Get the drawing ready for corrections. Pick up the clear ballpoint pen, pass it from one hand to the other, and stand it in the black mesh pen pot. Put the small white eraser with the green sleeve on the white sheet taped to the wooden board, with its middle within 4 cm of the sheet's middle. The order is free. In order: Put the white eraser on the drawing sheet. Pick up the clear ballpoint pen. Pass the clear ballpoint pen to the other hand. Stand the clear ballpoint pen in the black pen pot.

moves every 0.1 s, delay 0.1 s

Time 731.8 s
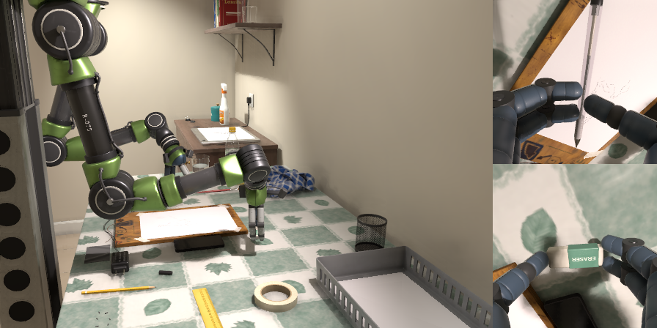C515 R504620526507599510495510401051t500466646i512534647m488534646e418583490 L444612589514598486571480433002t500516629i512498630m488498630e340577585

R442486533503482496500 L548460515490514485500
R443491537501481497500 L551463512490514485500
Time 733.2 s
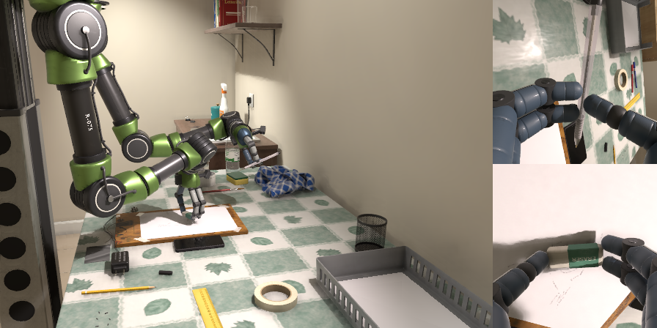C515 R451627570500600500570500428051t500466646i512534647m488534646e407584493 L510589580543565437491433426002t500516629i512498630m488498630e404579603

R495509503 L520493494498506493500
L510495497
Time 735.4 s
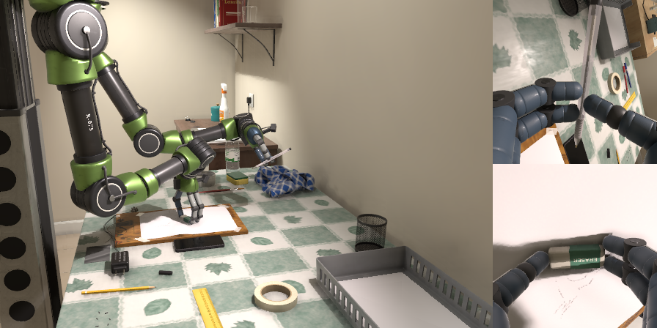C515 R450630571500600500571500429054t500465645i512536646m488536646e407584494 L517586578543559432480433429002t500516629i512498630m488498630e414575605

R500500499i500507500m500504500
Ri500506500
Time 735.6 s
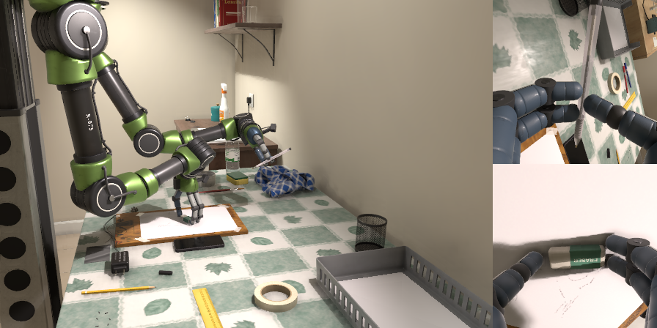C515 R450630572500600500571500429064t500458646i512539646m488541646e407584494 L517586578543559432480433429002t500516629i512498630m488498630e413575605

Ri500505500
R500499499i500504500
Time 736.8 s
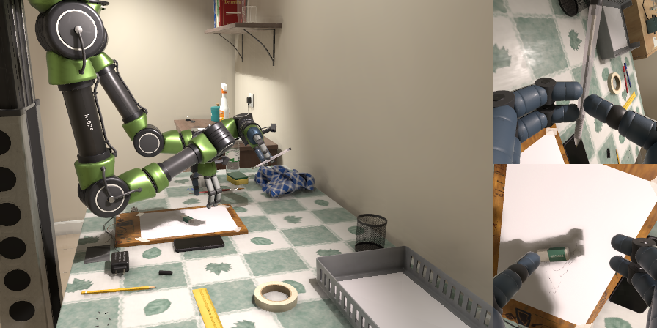C515 R467610564496598520561519423068t500457645i512543646m488542646e411584494 L517586578543559432480433429002t500516629i512498630m488498630e414575605

R551463477512509502500
R552463478511508502500
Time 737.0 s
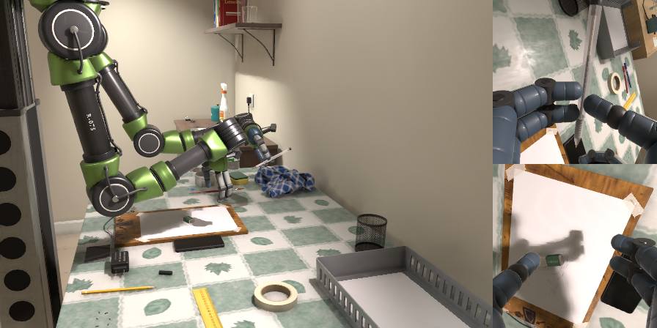C515 R476603560495596529556527421068t500457645i512543646m488542646e415583494 L517586578543559432480433429002t500516629i512498630m488498630e413575605

R552462479511508502500
R552463479511508501500
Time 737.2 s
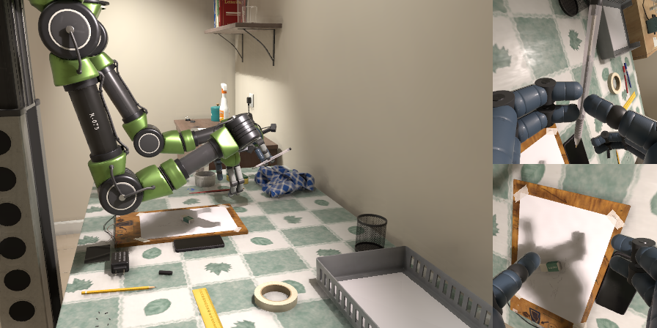C515 R488595556496593538550535421068t500457645i512543646m488542646e425581495 L517586578543559432480433429002t500516629i512498630m488498630e413575605

R552463480510508501500
R552463482510508501500
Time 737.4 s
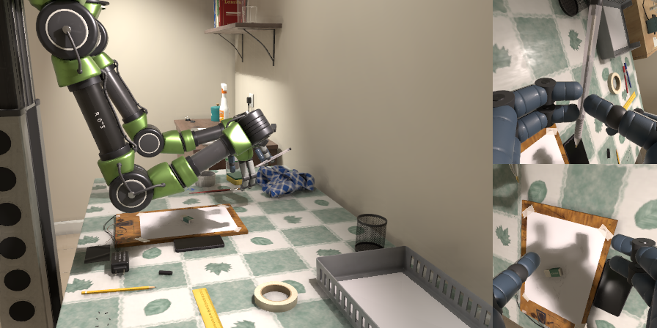C515 R495590553496590543547539421068t500457645i512543646m488542646e428580495 L517586578543559432480433429002t500516629i512498630m488498630e413575605

R552462485511508500500
R551462490512509499500
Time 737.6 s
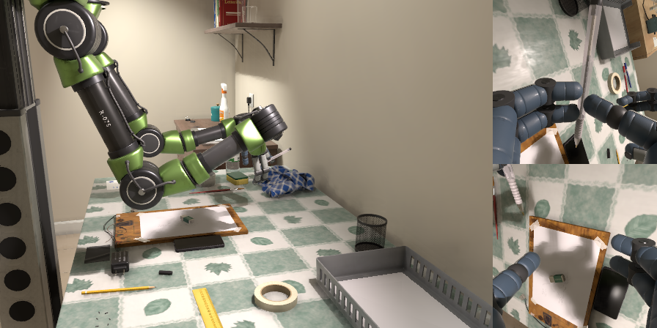C515 R504584550498588548543544421068t500457645i512543646m488542646e435578494 L517586578543559432480433429002t500516629i512498630m488498630e413575605

R548462500512509498500
R541466513512509496500
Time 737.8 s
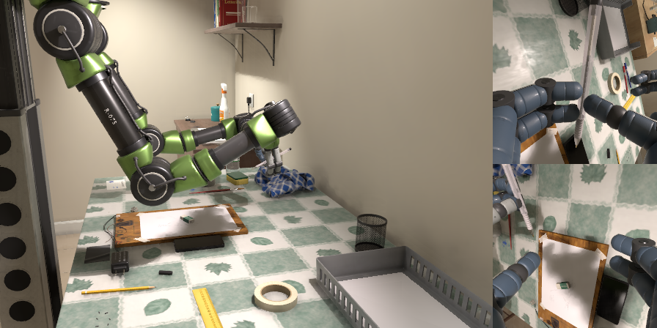C515 R514577548501584555539550423068t500457645i512543646m488542646e442575493 L517586578543560432480433429002t500516629i512498630m488498630e413575605

R528474530512508493500
R515484542511506490500
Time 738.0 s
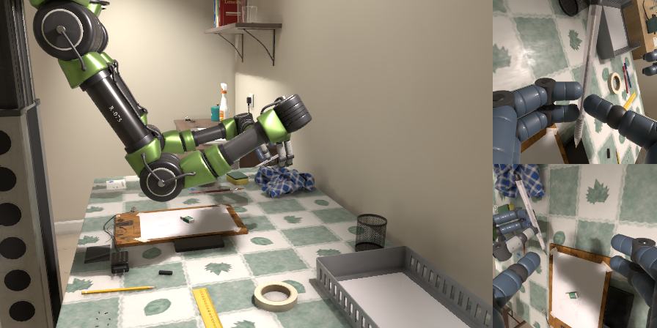C515 R522571549505580560535555424068t500457645i512543646m488542646e448572493 L517586578543560432480433429002t500516629i512498630m488498630e413575605

R503493547508503488500
R497500543506501488500
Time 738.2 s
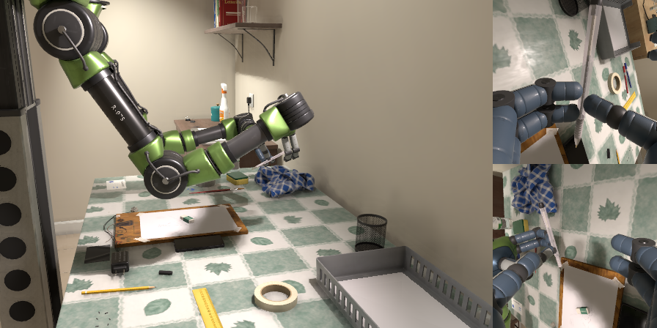C515 R526567558513574566536559428068t500457645i512543646m488542646e447572496 L517586578543560432480433429002t500516629i512498630m488498630e413575605

R495503531504500491500
R496504519502500494500
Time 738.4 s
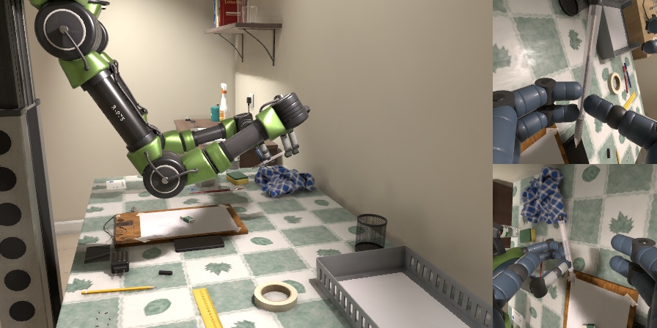C515 R526567564517571568539558429068t500457645i512543646m488542646e446572497 L517586578543559432480433429002t500516629i512498630m488498630e413575605

hold
R499500503
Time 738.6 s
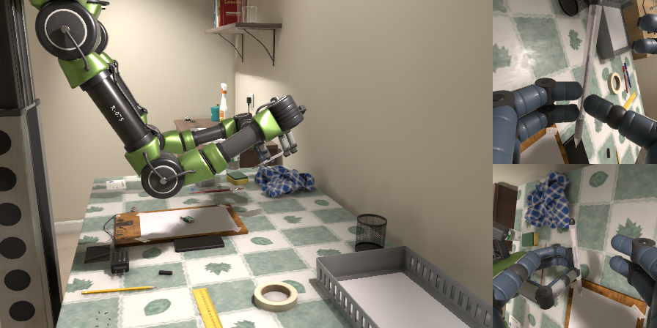C515 R526567569520570569542558430068t500457645i512543646m488542646e445573498 L517586578543559432480433429002t500516629i512498630m488498630e413575605

hold
hold
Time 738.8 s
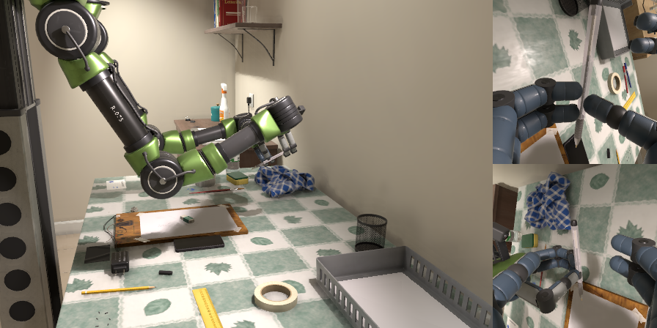C515 R526568569521569569542557430068t500457645i512543646m488542646e444573498 L517586578543559432480433429002t500516629i512498630m488498630e413575605

R500502503t500507500i500493500m500493500
R501506507t500512500i500488500m500488500
R503512513500500499500t500512500i500488500m500488500
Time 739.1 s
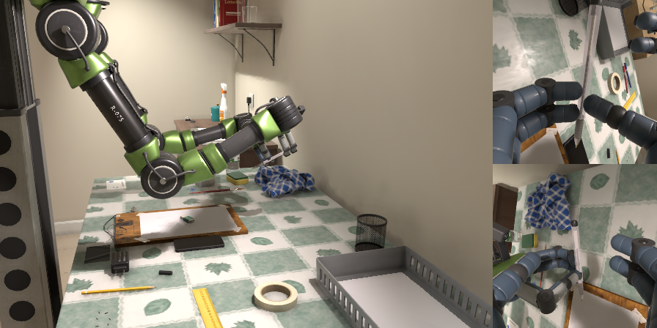C515 R526568570521569569542557430066t500458646i512541646m488541646e444573499 L517586578543559432480433429002t500516629i512498630m488498630e413575605

R505517518t500512500i500488500m500488500
R505518519t500512500i500488500m500488500
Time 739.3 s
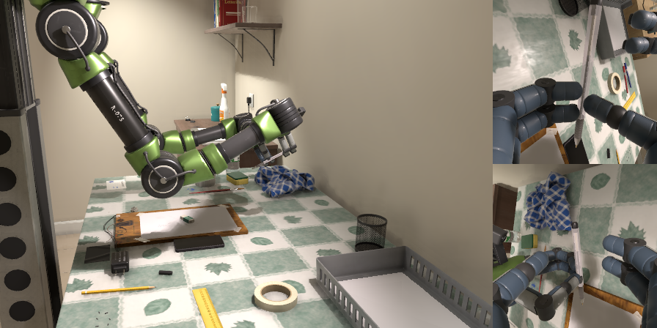C515 R526570572521569569542557430049t500467646i512533646m488532646e445573499 L517586578543559432480433429002t500516629i512498630m488498630e413575605

R504516518t500502500i500499500m500499500
R503512513t500505499i500497500m500497500
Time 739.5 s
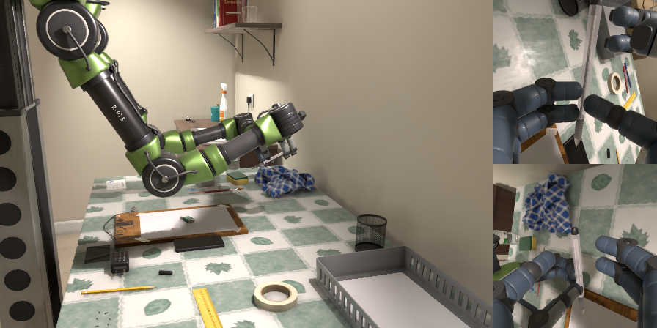C515 R528573575521569569543557430035t500474646i512526646m488526647e445573500 L517586578543560432480433429002t500516629i512498630m488498630e413575605

R502508508t500504500i500497500m500497500
Ri500495500m500495500
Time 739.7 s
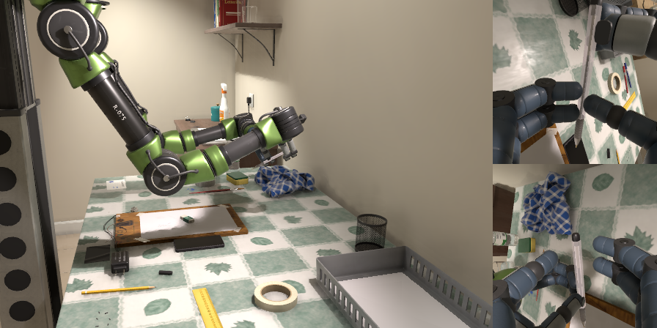C515 R528576578521569569543557430033t500475645i512526647m488525647e445572501 L517586578543559432480433429002t500516629i512498630m488498630e413575605

R499501501i500495500m500496500
Rt500503499i500498499
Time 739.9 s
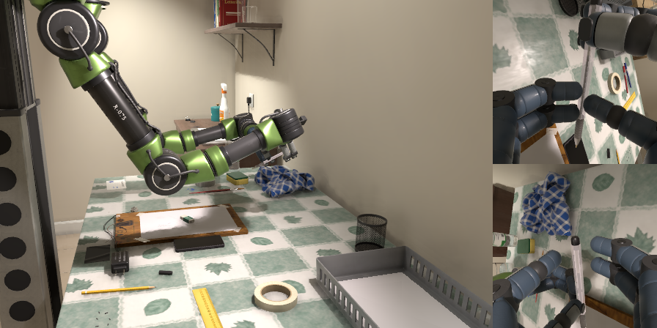C515 R529577579521569569543557430026t500479645i512523646m488522647e445572502 L517586578543559432480433429002t500516629i512498630m488498630e413575605

Rt500501500i500498500
Rt500499500
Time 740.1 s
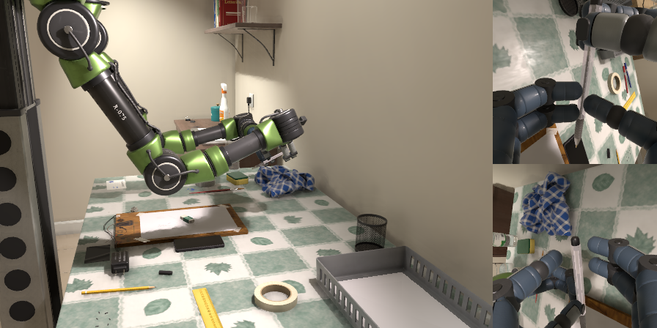C515 R529577579521569569543557430023t500480645i512520646m488520647e445572502 L517586578543559432480433429002t500516629i512498630m488498630e413575605

Rt500503500i500497500m500496500
Rt500504500i500496500m500495500
Rt500504500i500496500m500495500
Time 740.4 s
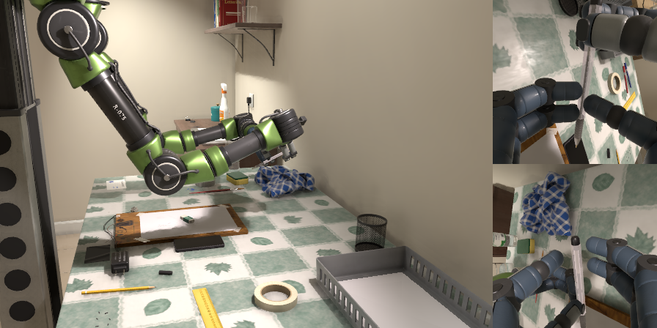C515 R529577579521569569543557430020t500481645i512519646m488518647e445572502 L517586578543559432480433429002t500516629i512498630m488498630e413575605

Rt500504500i500496500m500495500
Rt500504500i500496500m500495500
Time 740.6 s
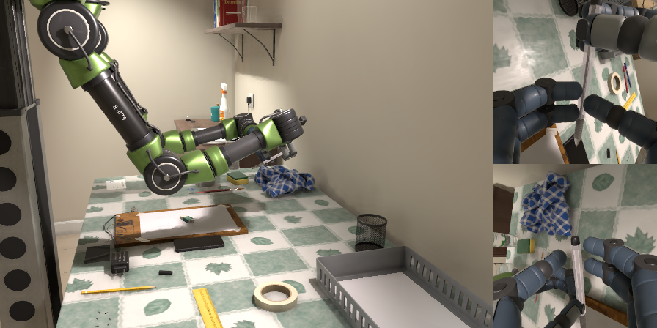C515 R529577579521569569543557430015t500484645i512516646m488515647e445572502 L517586578543559432480433429002t500516629i512498630m488498630e413575605

Rt500504500i500496500m500495500
Rt500504500i500496500m500495500
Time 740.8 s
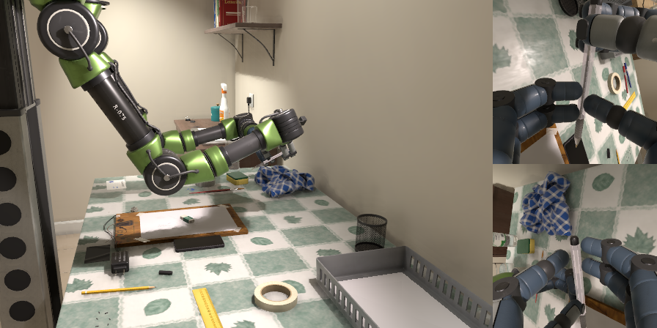C515 R529577579521569569543557430010t500486645i512514646m488513647e445572502 L517586578543559432480433429002t500516629i512498630m488498630e413575605

Rt500504500i500496500m500499500
Rt500499500i500496500
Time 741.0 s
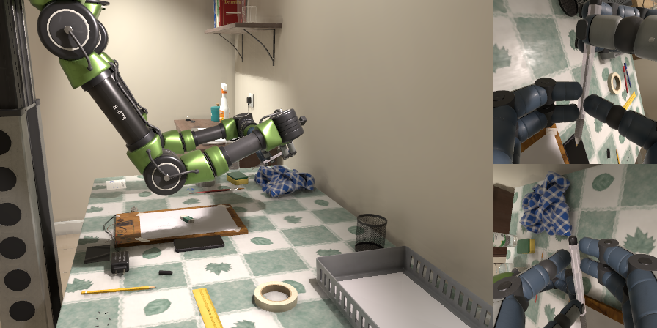C515 R529577579521569569543557430006t500488645i512512646m488511647e445572502 L517586578543559432480433429002t500516629i512498630m488498630e413575605

Rt500501500i500499500m500498499
Rt500504498i500498499m500494498
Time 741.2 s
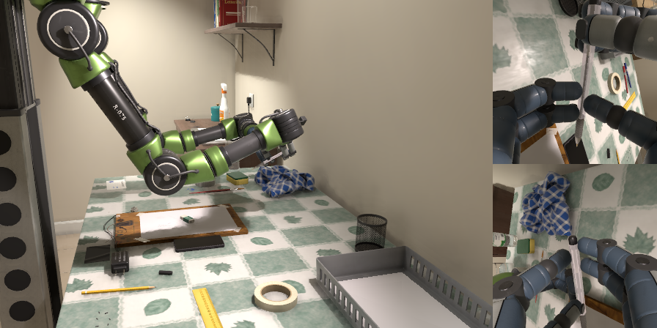C515 R529577579521569569543557430006t500487646i512511647m488512647e445572502 L517586578543559432480433429002t500516629i512497630m488498630e413575605

Rt500508497i500496498m500493498
Rt500510496i500495497m500492497
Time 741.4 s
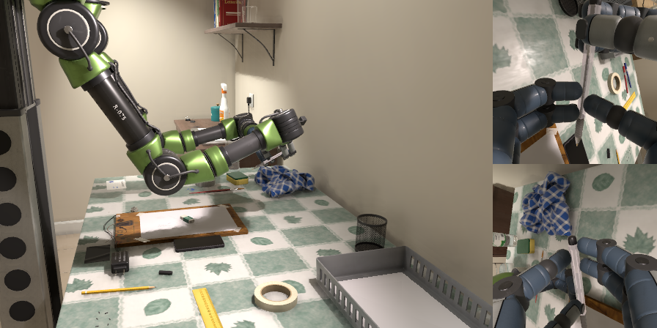C515 R529577579521569569543557430005t500488645i512511647m488511647e445572502 L517586578543559432480433429002t500516629i512498630m488498630e413575605

Ri500495498
Rt500508497m500492497 Lt500498499
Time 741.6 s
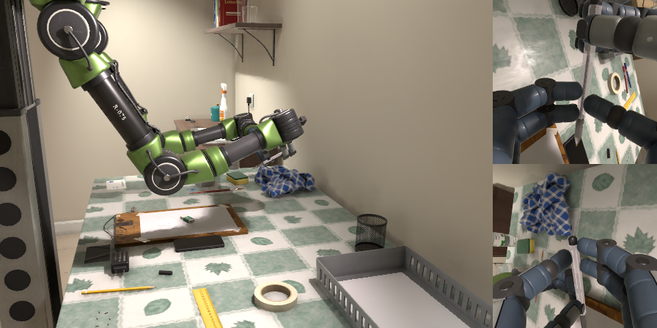C515 R529577579521569569543557430004t500490645i512510646m488511647e445572502 L517586578543559432480433429002t500516629i512498630m488498630e413575605

Ri500494498 Lt500499500i500501500m500501500
Lt500501500i500499500m500499500
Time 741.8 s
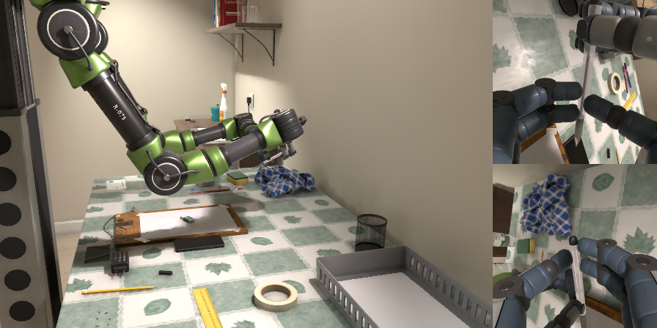C515 R529577579521569569543557430004t500490645i512511646m488511647e445572502 L517586578543559432480433429002t500516629i512498630m488498630e413575605

Lt500502500i500498500m500498500
Lt500504500i500496500m500496500
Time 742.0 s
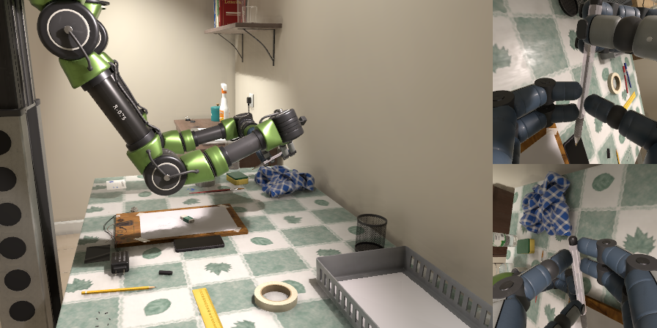C515 R529577579521569569543557430004t500490645i512510646m488511647e445572502 L517586578543559432480433429003t500517629i512497630m488497630e413575605

Lt500505500i500495500m500495500
Lt500512500i500485500m500485500
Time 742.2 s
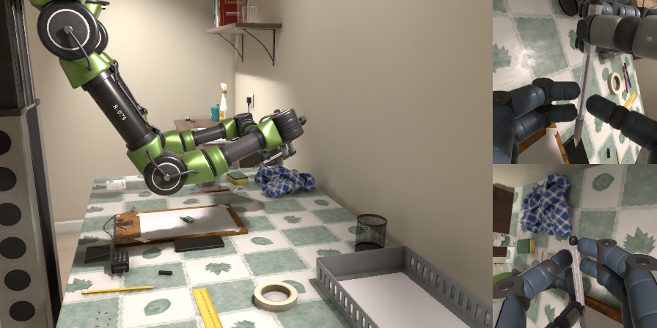C515 R529577579521569569543557430004t500490645i512511646m488510647e445572502 L517586578543559432480433429007t500519629i512495630m488495630e413575605

Lt500509500i500484500m500484500
Lt500504500i500486500m500486500
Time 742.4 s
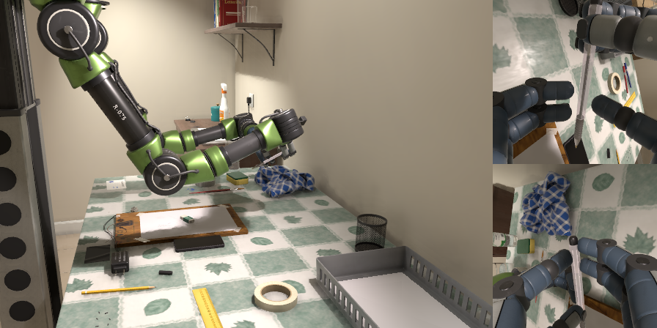C515 R529577579521569569543557430004t500490645i512511646m488510647e445572502 L517586578543559432480433429021t500526629i512487630m488487630e413575605

Lt500498500
L498499500
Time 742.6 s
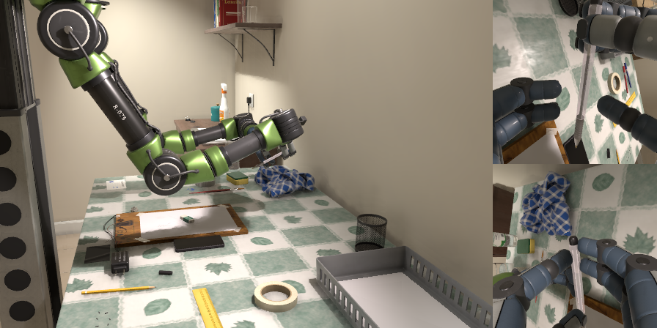C515 R529577579521569569543557430004t500490645i512511646m488510647e445572502 L517586578543559432480433429032t500528629i512479630m488479630e413575605

R500500499 L496496504m500498500
R502500497500500499500 L493492509
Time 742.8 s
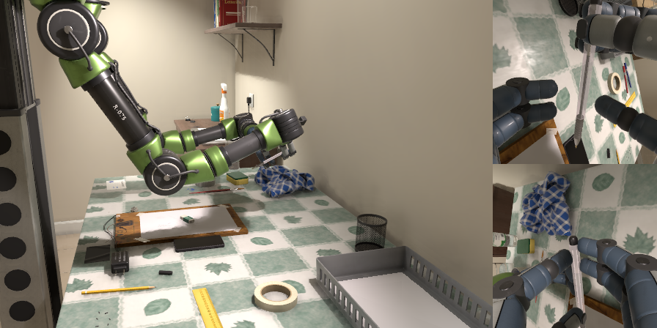C515 R529577579521569569543557430004t500490645i512511646m488510647e445572502 L517586578543559432480433429032t500526629i512477630m488477630e413575605

R509500493499502497500 L488483518
R516500487498504495500 L482476526
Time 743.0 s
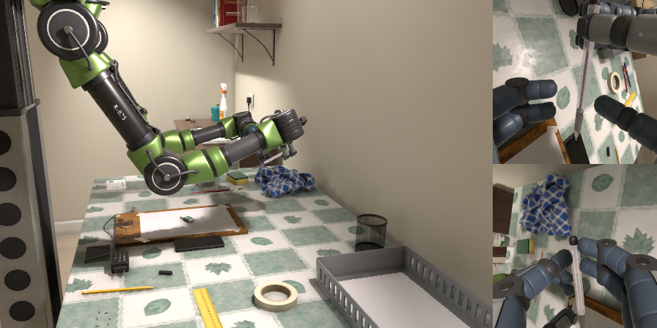C515 R529577578522569569543557430004t500490645i512511646m488510647e445572502 L516585580543560432480433429032t500526629i512477630m488476630e413575606

R526501479496507491500 L479471531
R534501471495509488500 L478471532
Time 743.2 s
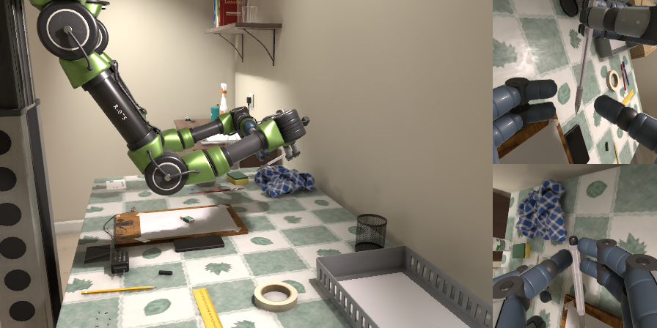C515 R533577576526569567543554428004t500490645i512511646m488510647e446572501 L513580585543559432480433429032t500526629i512477630m488476630e412575607

R541500465494511485500 L482476526
R545499463493511485500 L488483518
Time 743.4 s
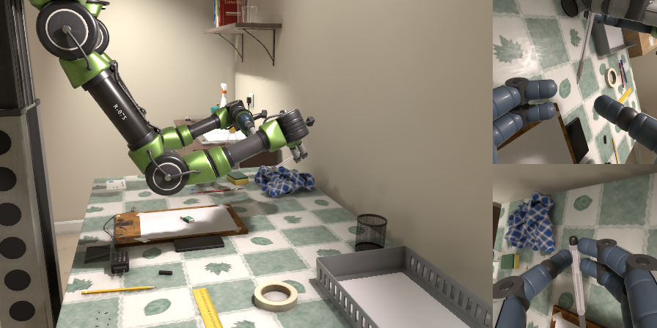C515 R539578571535569563542549424004t500490645i512511646m488510647e447572500 L509575591543559432480433428032t500526629i512477630m488476630e411575609

R547498461493511485500 L494491509
R548498460493511485500
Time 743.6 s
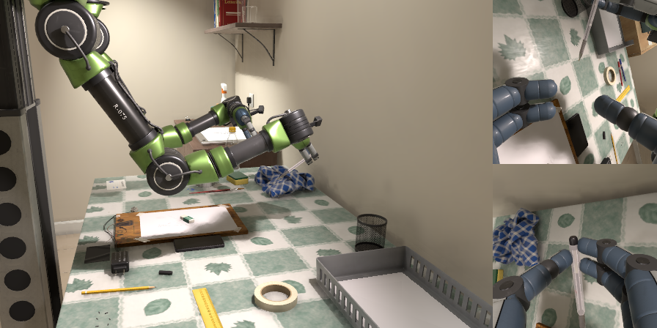C515 R548578564545568558541541419004t500490645i512511646m488510647e448571499 L507573594543559432480433429032t500526629i512477630m488476630e410575610

R549498460494511485500 L498498500
R550498460494511486500
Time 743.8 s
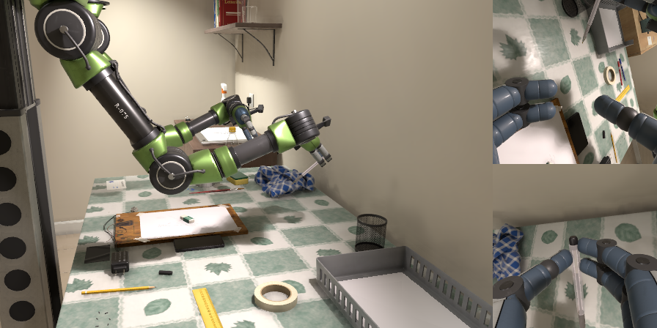C515 R557578557555566552539534415004t500490645i512511646m488510647e450570497 L507572594543560432480433429032t500526629i512477630m488476630e410575611

R549498461494511486500
R549498460493512485500
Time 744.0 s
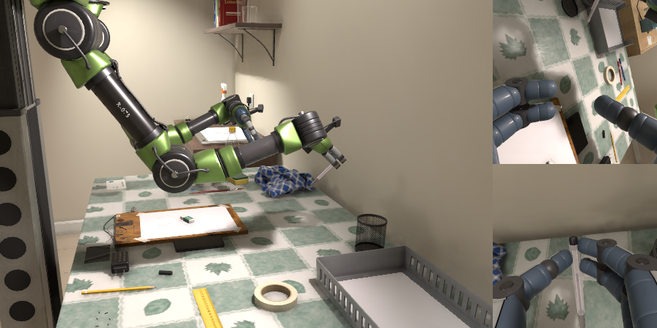C515 R566577550563562546536528411004t500490645i512511646m488510647e453568496 L507572594543560432480433429032t500526629i512477630m488476630e410575611

R547499461493512484500
R546499462493512484500
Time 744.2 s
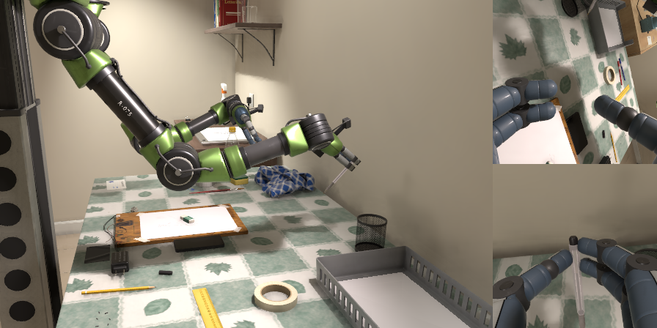C515 R575577542572558539532521408004t500490645i512511646m488510647e456567494 L507572594543560432480433429032t500526629i512477630m488476630e410575611

R542501466493512484500
R538501469493513484500
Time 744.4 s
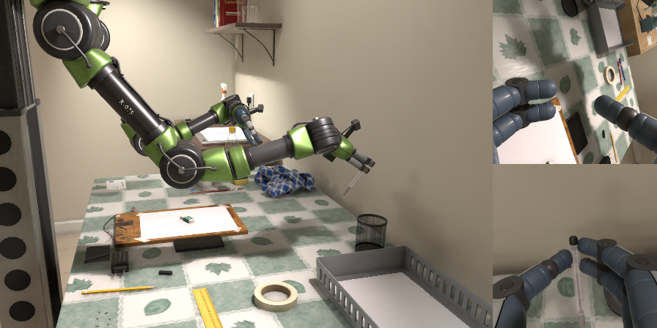C515 R584577536579552531527515405004t500490645i512511646m488510647e458565493 L507572594543560432480433429032t500526629i512477630m488476630e410575611

R529502476493512484500
R521503482494511486500
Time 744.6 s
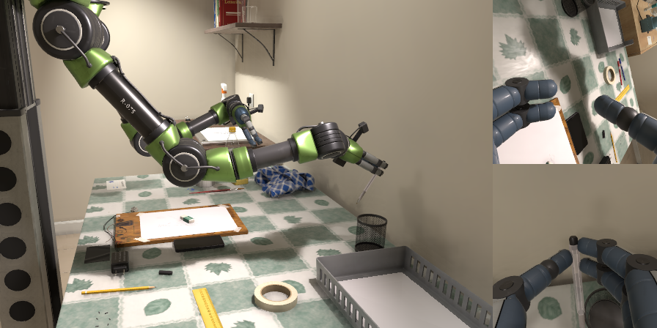C515 R591577530586545523521508403004t500490645i512511646m488510647e460564493 L507572594543560432480433429032t500526629i512477630m488476630e410575611

R512502489495508489500
R506501494497506493500
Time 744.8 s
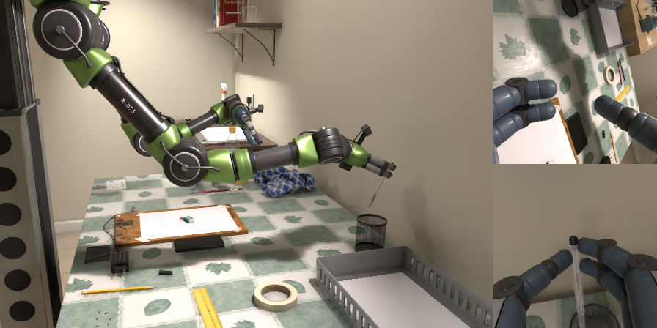C515 R595578527591539516516503401004t500490645i512511646m488510647e460563493 L507572594543560432480433429032t500526629i512477630m488476630e410575611

R502500497498503496500
R500500499
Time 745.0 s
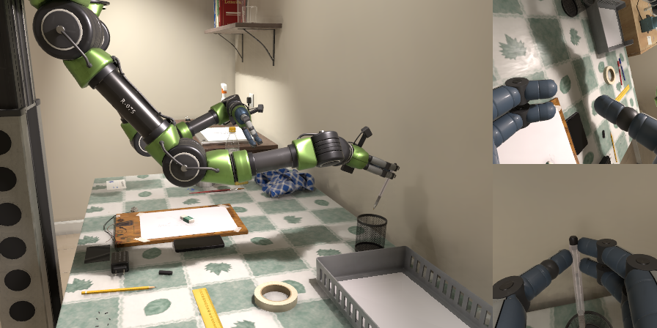C515 R596578526593535512512501401004t500490645i512511646m488510647e460564493 L507572594543560432480433429032t500526629i512477630m488476630e410575611

hold
hold
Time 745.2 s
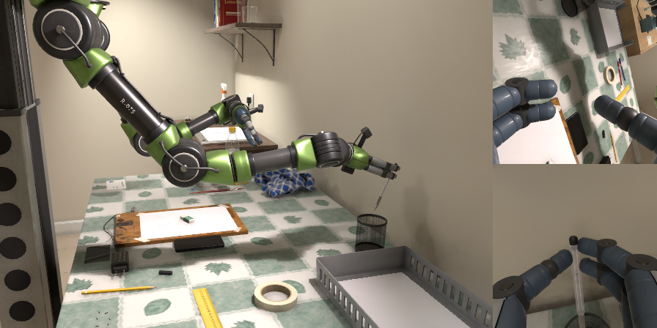C515 R596578526593535511512500401004t500490645i512511646m488510647e460564493 L507572594543560432480433429032t500526629i512477630m488476630e410575611

R497505500
R494513499
R489526497
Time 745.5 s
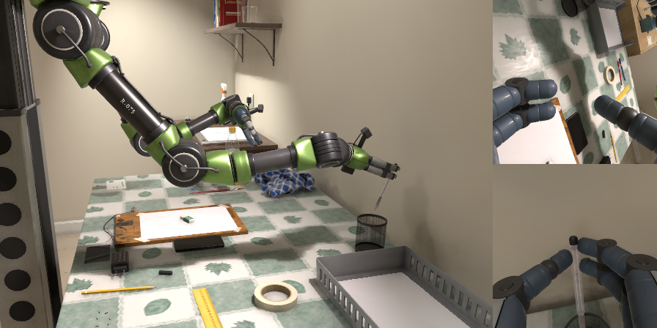C515 R596579526593535511512500401004t500490645i512511646m488510647e460564493 L507572594543560432480433429032t500526629i512477630m488476630e410575611

R485537496500501500500
R482545496
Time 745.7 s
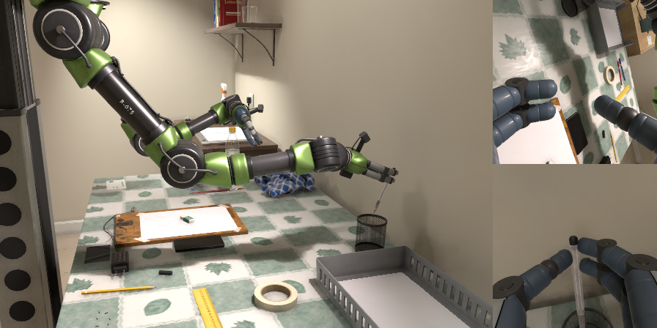C515 R594583525593535511512500401004t500490645i512511646m488510647e458565493 L507572594543559432480433429032t500526629i512477630m488476630e410575611

R482548496
R486543496
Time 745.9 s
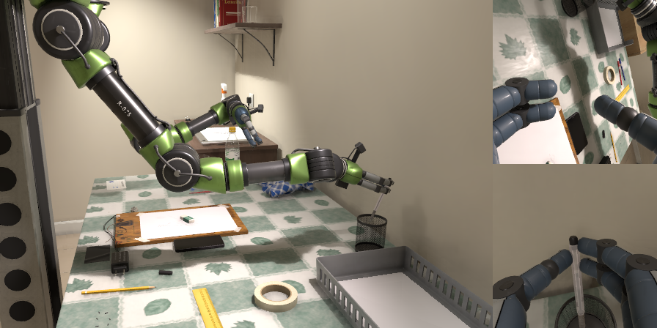C515 R592590525593535511511500401004t500490645i512511646m488510647e455567493 L507572594543560432480433429032t500526629i512477630m488476630e410575611

R490536497
R494525498
